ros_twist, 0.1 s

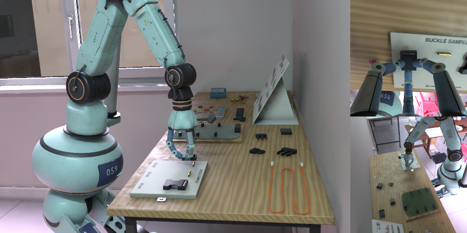R 359 -46 49, 0 0 -100, -16 -99 0, 18, tips 0 -18 146, 16 9 145, -13 7 145. Base. Camera 961 -1192 482, -47 85 -23, 88 47 -5

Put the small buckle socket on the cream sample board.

twist: {linear: {x: 0.000, y: 0.003, z: -0.006}, angular: {x: 0.03, y: -0.01, z: -0.24}}
gripper: {position: 0.003}
thumb: {thumb_x: 0.000, thumb_y: 0.000, thumb_z: 0.000}
index: {index_x: 0.000, index_y: 0.000, index_z: 0.000}
middle: {middle_x: 0.000, middle_y: 0.000, middle_z: 0.000}
cmd_vel: {linear: {x: 0.000, y: 0.000}, angular: {z: 0.00}}
